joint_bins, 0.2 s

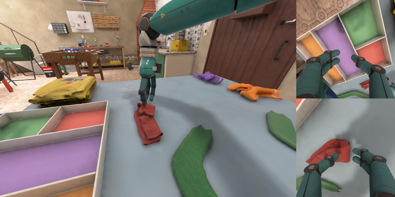R joints 90 36 -86 64 -78 77 -104, 542 -106 47, -11 8 -99, 84 -53 -14, 34, tips 0 -26 146, 12 25 147, -12 25 147. L joints 120 71 -119 113 -72 61 24, 420 241 143, 0 0 -100, 87 -50 0, 27, tips 0 23 146, 12 -22 147, -12 -22 147. Torso joints 481. Base. Head -14 29. Camera 196 -23 243, 85 -22 -48, -25 -97 0

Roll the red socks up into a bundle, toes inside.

125 125 128 123 128 126 127 68 128 128 128 128 128 128 128 128 128 128 128 128 128 128 128 128 56 128 128 128 128 128 128 128 128 128 128 128 128 128 128 128
